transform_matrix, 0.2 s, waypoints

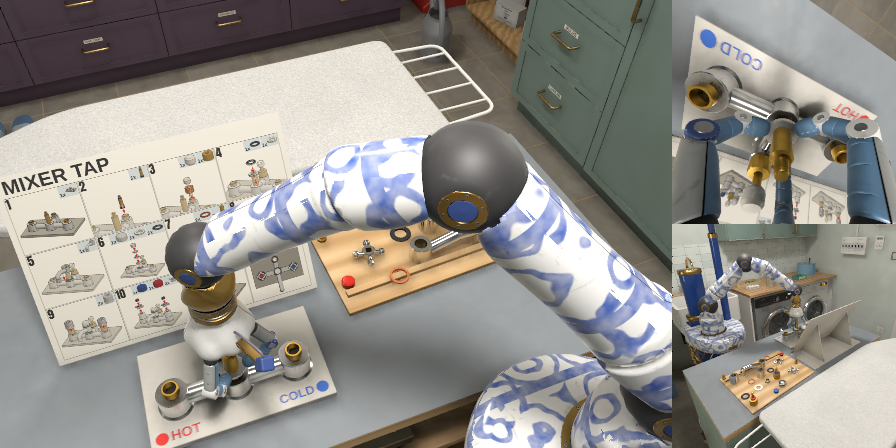R 366 431 63, 0 0 -100, 6 100 0, 31, tips 0 -25 132, 19 10 132, -20 11 132. Base. Camera -121 432 853, 64 -22 -73, -35 -94 -3
matrix: -0.998 0.065 0.001 0.366 0.065 0.998 0.002 0.431 -0.001 0.003 -1.000 0.063; gripper: 0.031; thumb: 0.000 -0.025 0.132; index: 0.019 0.010 0.132; middle: -0.020 0.011 0.132
base: 0.000 0.000 0.000

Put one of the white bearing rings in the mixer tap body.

matrix: -0.998 0.065 0.002 0.366 0.065 0.998 0.004 0.431 -0.002 0.004 -1.000 0.052; gripper: 0.016; thumb: 0.000 -0.019 0.129; index: 0.012 0.005 0.127; middle: -0.012 0.007 0.128
